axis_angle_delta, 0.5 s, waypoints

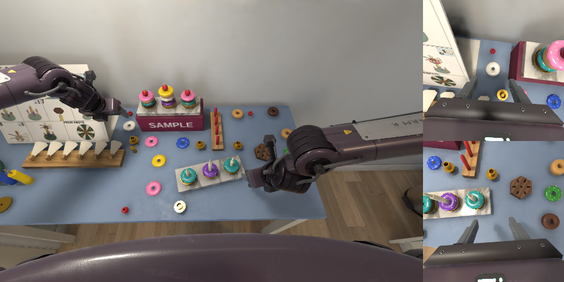R 359 -154 94, 41 9 -91, 22 -98 0, 68. L 602 345 123, 43 0 -90, 2 -100 1, 70. Base. Head -2 56. Camera 127 -2 642, 55 -2 -83, -4 -100 0

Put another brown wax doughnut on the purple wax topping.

right position: 2.9 -17.6 -3.6; rotation: -0.43 -0.83 0.35 0.1
left position: 0.0 0.0 0.0
base: 0.0 0.0 0.0
